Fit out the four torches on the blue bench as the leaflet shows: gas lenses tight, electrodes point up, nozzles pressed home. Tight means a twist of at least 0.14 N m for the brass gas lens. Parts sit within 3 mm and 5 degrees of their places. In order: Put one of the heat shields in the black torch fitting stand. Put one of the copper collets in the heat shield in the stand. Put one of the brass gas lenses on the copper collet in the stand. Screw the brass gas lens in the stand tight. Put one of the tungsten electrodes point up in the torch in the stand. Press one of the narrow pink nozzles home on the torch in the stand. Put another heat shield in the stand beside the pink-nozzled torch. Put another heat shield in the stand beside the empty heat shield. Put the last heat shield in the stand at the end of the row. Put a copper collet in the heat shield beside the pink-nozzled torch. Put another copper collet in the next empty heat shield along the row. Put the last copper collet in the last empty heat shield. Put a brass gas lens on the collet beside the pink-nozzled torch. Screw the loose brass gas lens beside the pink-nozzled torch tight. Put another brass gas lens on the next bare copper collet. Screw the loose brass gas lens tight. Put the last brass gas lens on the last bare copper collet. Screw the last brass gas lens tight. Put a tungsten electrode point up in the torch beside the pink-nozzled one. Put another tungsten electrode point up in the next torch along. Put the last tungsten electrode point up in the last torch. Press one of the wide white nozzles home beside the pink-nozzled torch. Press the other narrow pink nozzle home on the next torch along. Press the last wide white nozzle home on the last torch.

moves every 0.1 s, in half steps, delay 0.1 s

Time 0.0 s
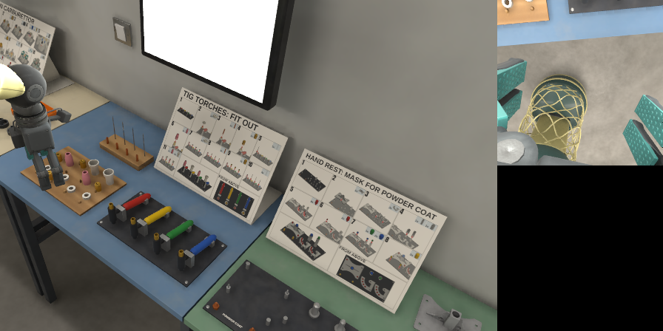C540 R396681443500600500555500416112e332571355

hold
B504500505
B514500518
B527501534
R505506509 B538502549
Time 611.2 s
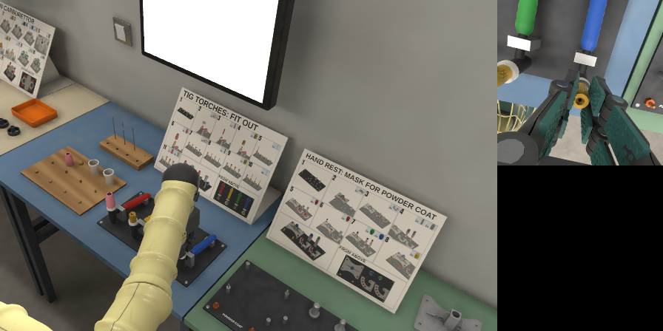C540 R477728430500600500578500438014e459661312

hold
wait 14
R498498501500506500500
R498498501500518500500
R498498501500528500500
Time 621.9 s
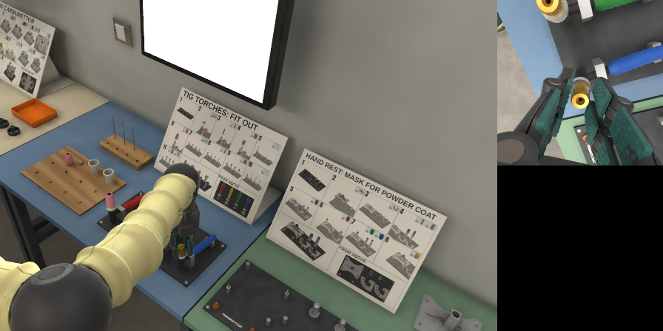C540 R477729430500600499593500537024e453627321

hold
R498498501
hold
hold
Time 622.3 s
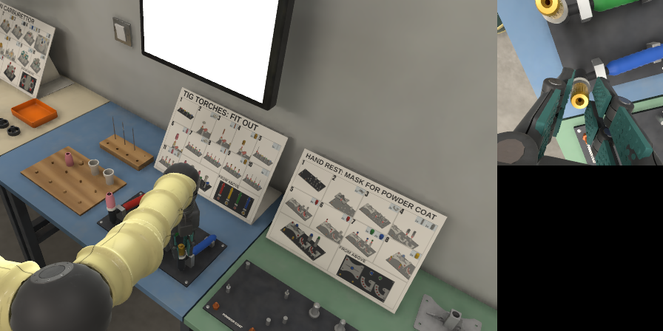C540 R477728430500600499593500537024e453627321

hold
R498498501499500498476
R498496501
R498500501
hold
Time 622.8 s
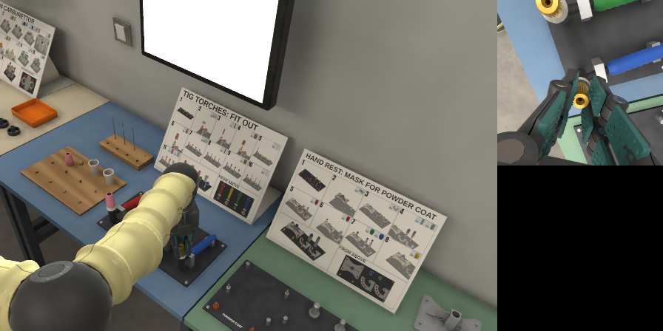C540 R477728430500600499593500537015e453626322

hold
hold
hold
R500500500
hold
hold
hold
hold
hold
R498498501
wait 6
R498498501500518500500
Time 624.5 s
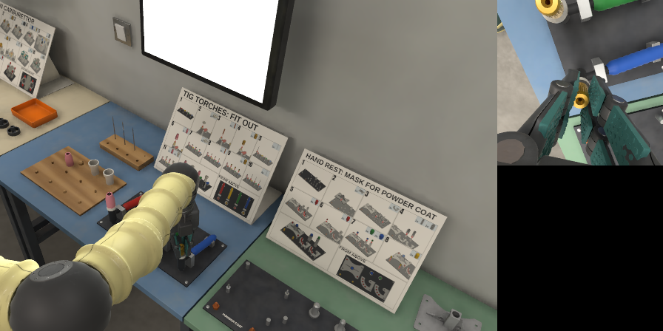C540 R477728430501600499593500537014e453626322

R498498501500550500500
R498498501500570500500
R498498501500578500500
R498498501500578500500
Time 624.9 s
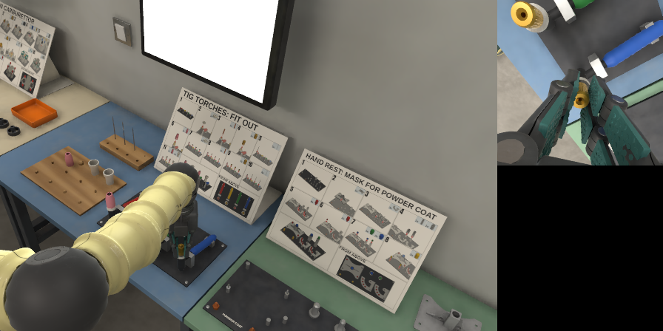C540 R477728430500600499600500506014e452621324

R498498501500578500500
R498500501500578500500
R498500501500578500500
R498500501500578500500
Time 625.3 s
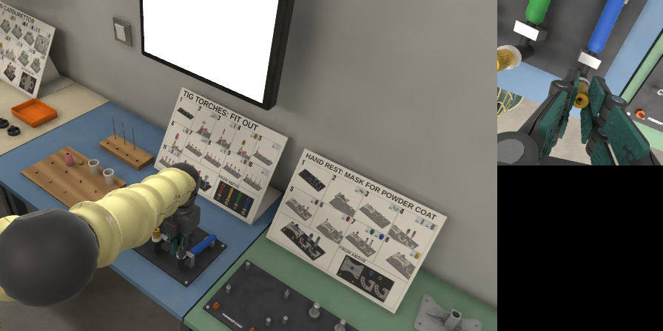C540 R477728430500600499586500448014e448610331

R498500501500578500500
R498500501500576500500
R498500501500572500500
R500498500500572500500
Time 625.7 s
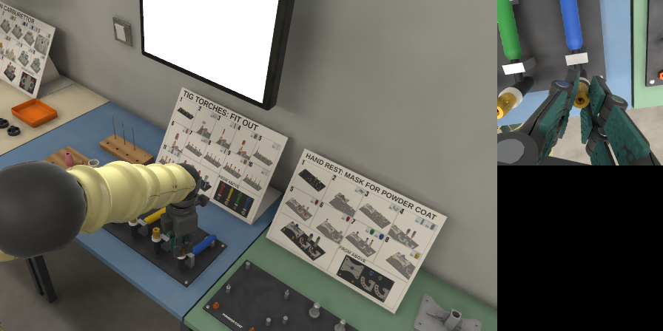C540 R477728430499600500543500410014e444599340

R500498500500572500500
R498498501498574501500
R499498503498574501500
R499498503500576500500
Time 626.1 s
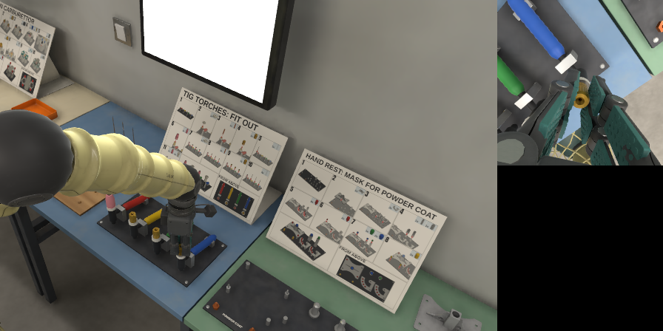C540 R477728430499600501488501401014e438589351

R498498501498576501500
R500498500498576501500
R498498501498578501500
R498498501498576501500
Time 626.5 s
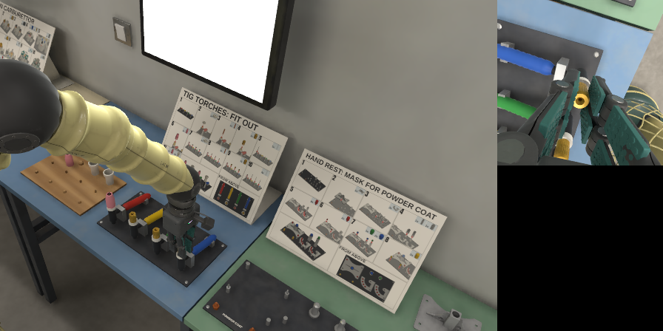C540 R477728430499600501435500424014e431580365

R498498501498570501500
R499498503497542499500
hold
R500498500500500500500
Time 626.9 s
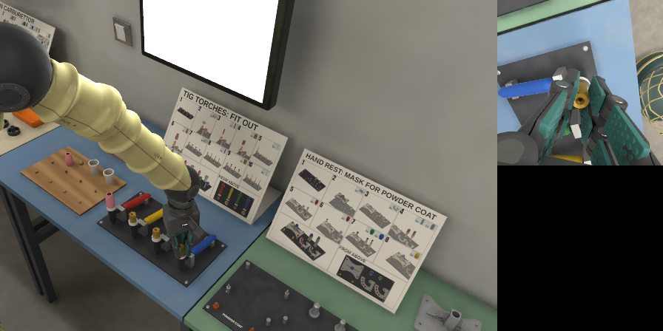C540 R477728430500600501407500463014e425575378

hold
hold
R498500501500500500514
R498500501500500500510
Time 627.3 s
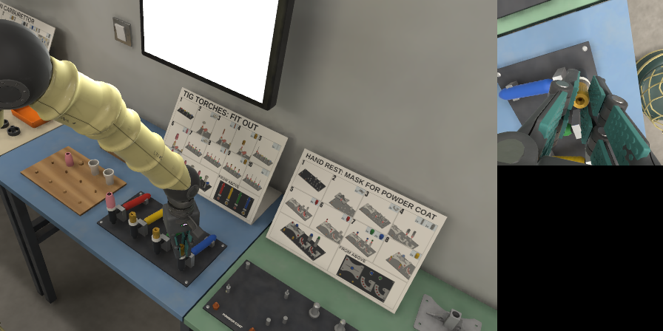C540 R477728430500600501407500463014e425575378

hold
hold
R500498500
hold
hold
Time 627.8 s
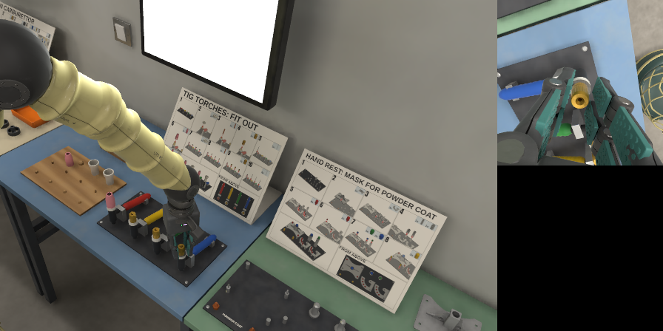C540 R477728430500600501407500463024e425575378

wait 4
R498500501500486500500
R498500501500462500500
R500498500500446500500
R500500500500440500500
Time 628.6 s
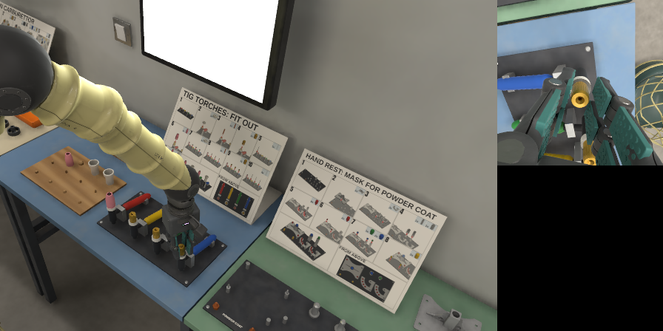C540 R477728430499600501416500446024e426576376

R498500501500440500500
R498500501500440500500
R498498501500440500500
R500498500500440500500
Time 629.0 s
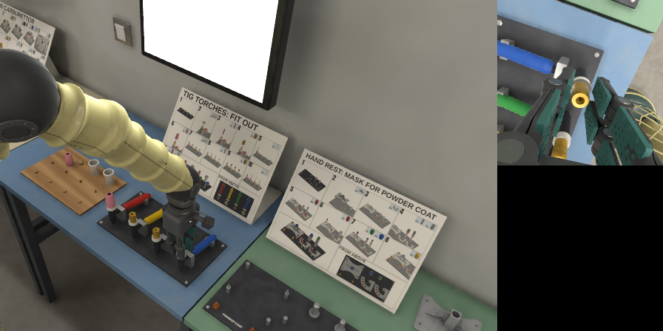C540 R477728430499600501449500414024e431580367

R500500500500440500500
R498500501500440500500
R498500501500440500500
R498500501500440500500
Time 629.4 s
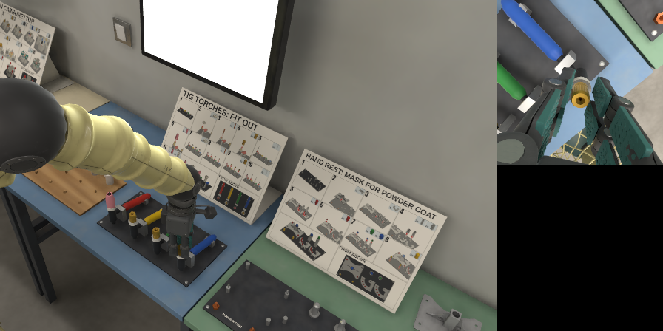C540 R477728430499600500493500400024e435584358

R498500501500440500500
R498498501500438500500
R500500500500440500500
R500500500502440499500
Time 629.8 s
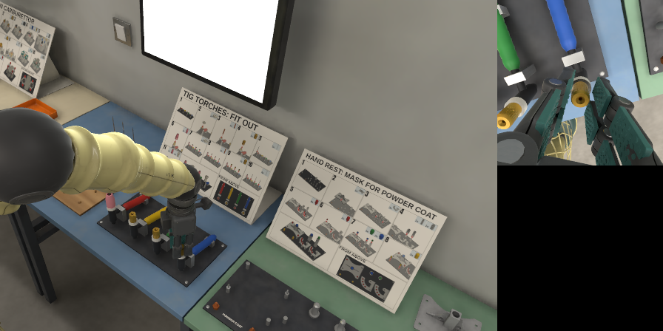C540 R477728430499600500539500408024e439590350

R498498501500440500500
R498498501499440498500
R498500501499442498500
R498500501500440500500
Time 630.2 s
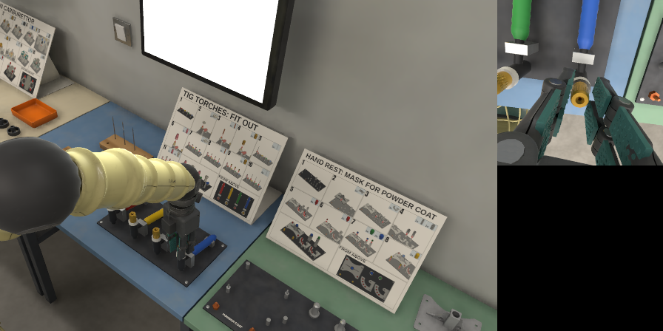C540 R477728430500600500576500435024e442595344

R500500500500440500500
R500500500500440500500
R498498501500440500500
R498498501500440500500
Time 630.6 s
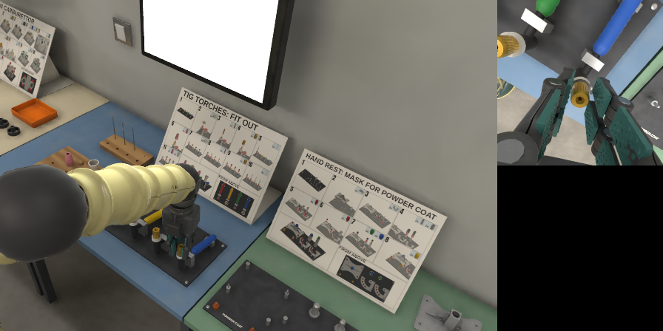C540 R477729430500600499597500475024e445601338

R498500501500440500500
R498500501500440500500
R498500501500440500500
R499498503500454500500
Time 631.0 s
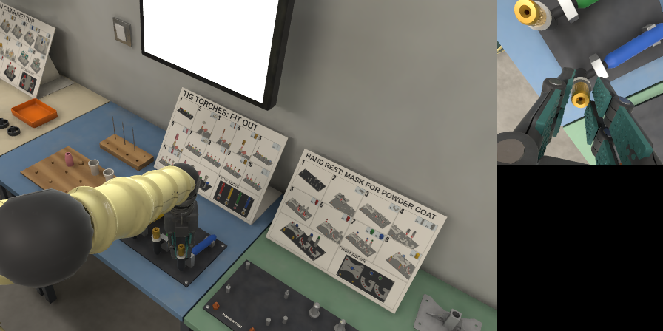C540 R477728430500600499598500521024e447606333

R498498501500478500500
R498500501
hold
hold
hold
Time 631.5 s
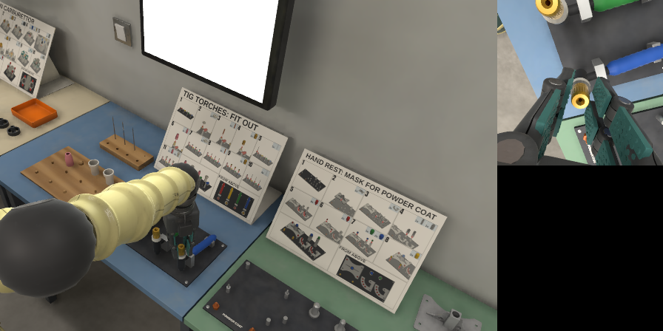C540 R477728430500600499593500536024e448609332

hold
hold
R500500500500500500476
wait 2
R498498501
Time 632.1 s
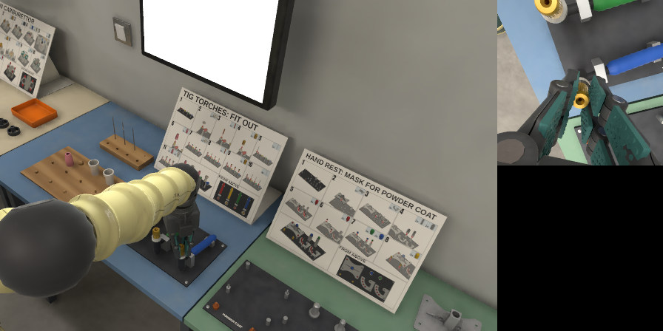C540 R477729430500600500593500536014e448609332

hold
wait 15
R498498501499516498500
R498498501499548498500
R498498501500572500500
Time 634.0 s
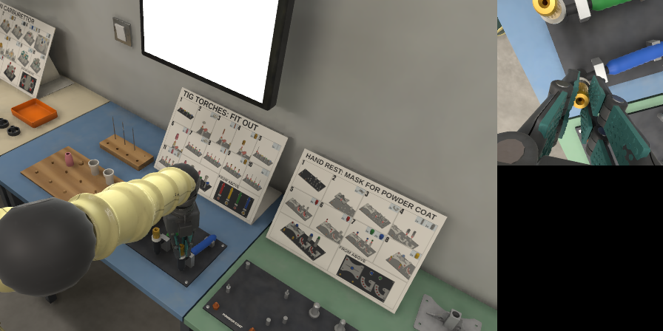C540 R477729430500600500595500532014e448608333

R498498501500578500500
R498498501500578500500
R498498501498578501500
R499498503498576501500
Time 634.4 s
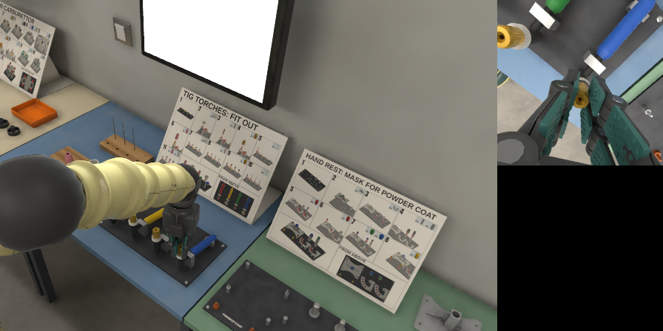C540 R477729430500600500597500475014e443597341

R499498503498574501500
R498498501498574501500
R498498501498574501500
R498498501498574501500
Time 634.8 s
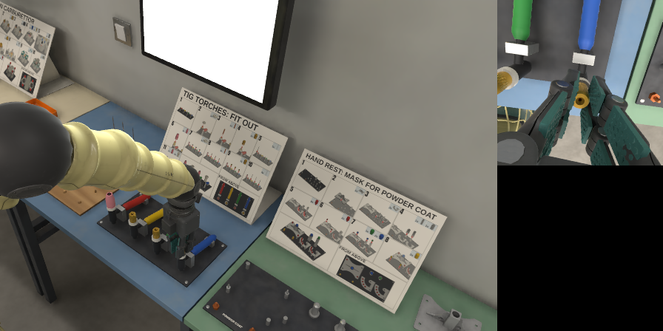C540 R477729430499600500567501426014e437587353

R498498501498576501500
R499498503498574501500
R499498503498576501500
R499498503498576501500
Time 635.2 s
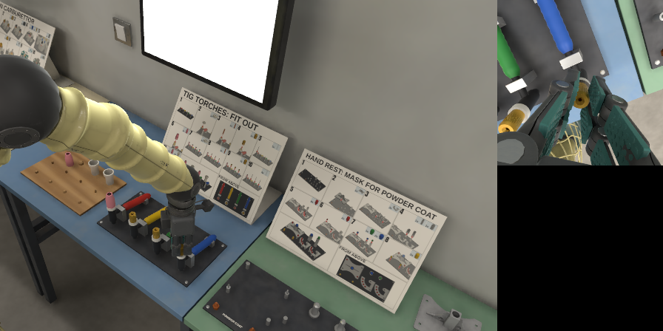C540 R477729430499600501516501401014e431580367

R498498501498578501500
R498498501500576500500
R498498501498574501500
R498498501498576501500
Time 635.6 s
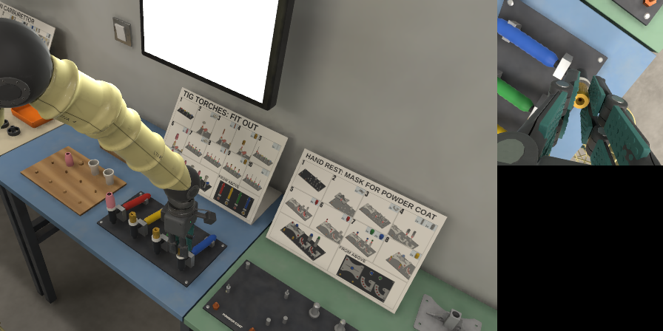C540 R477729430499600501459501409014e424574381

R499498503500574500500
R499498503500574500500
R498498501498570501500
R498500501500494500500
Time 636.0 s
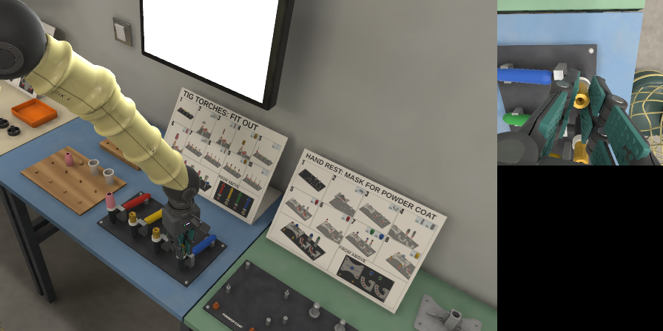C540 R477729430500600501416500445014e419572394

hold
hold
hold
hold
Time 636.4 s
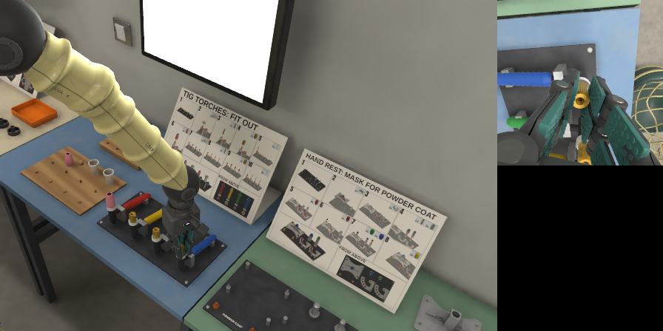C540 R477729430500600501417500444014e418572395

R498498501500500500514
R498498501500500500509
hold
hold
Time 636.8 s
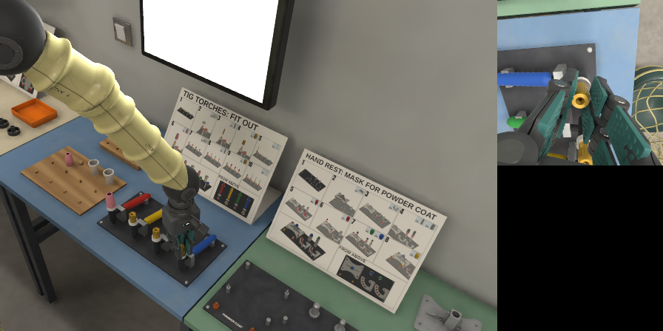C540 R477729430500600501417500445026e418572395

hold
R500500500
R500500500
hold
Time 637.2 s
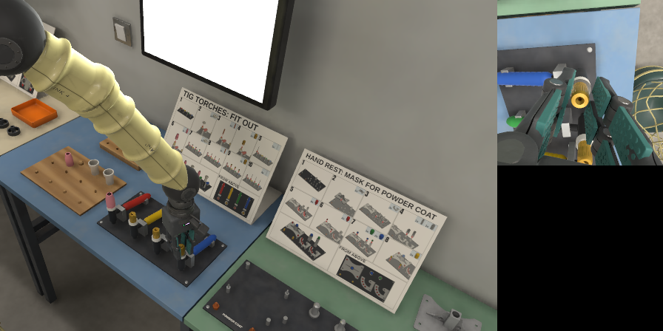C540 R477729430500600501417500444023e418572394

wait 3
R498500501500490500500
R498500501500466500500
R500498500500448500500
R500498500500442500500
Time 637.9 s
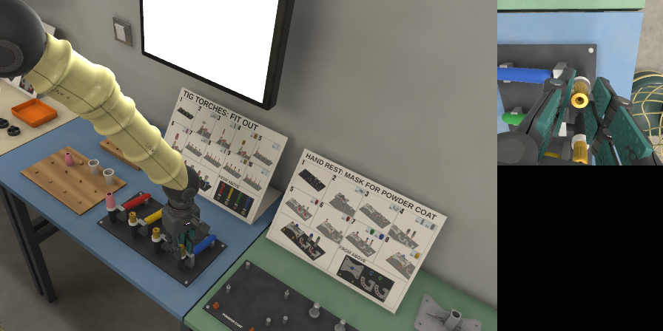C540 R477729430499600501424500435023e419572392

R500500500500440500500
R498500501500440500500
R498500501500438500500
R500500500500440500500
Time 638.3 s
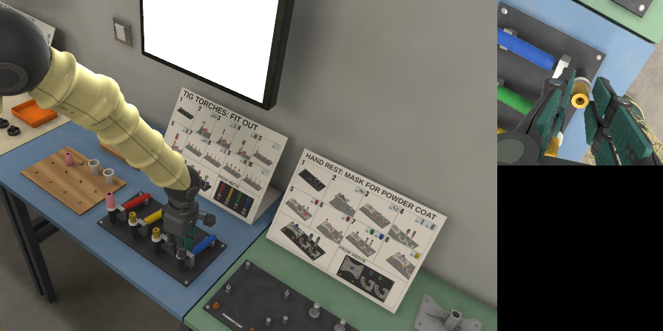C540 R477729430499600501461500408023e423574383

R501500502500440500500
R498498501500450500500
R498498501500474500500
hold
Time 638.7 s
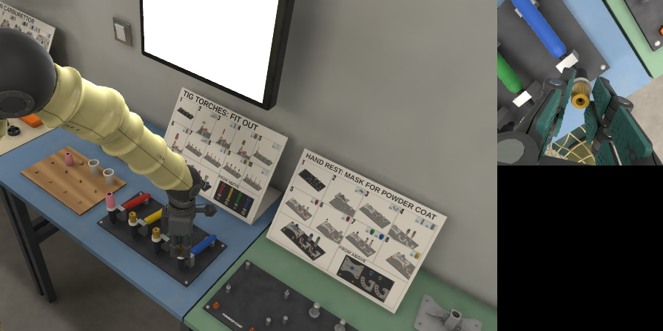C540 R477729430499600500503500400023e427577375

R498500501
hold
hold
hold
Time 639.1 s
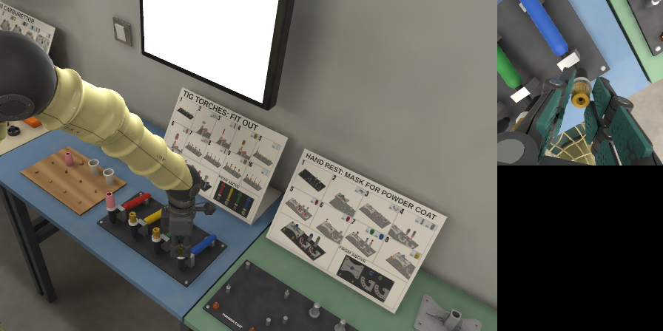C540 R477729430499600500507500400023e428577374

hold
R498498501500500500477
hold
hold
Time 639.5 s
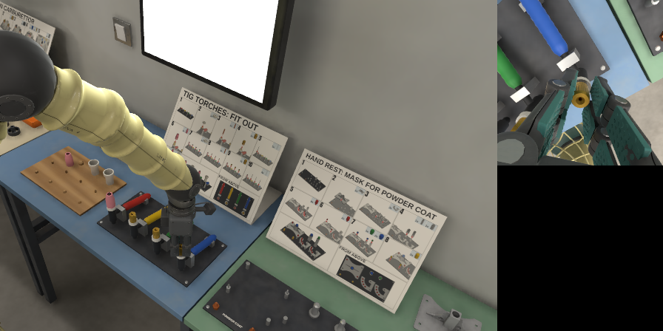C540 R477729430499600500507500400015e428577374

hold
hold
hold
hold
hold
R498500501
hold
hold
R500500500
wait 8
R500500500500504500500
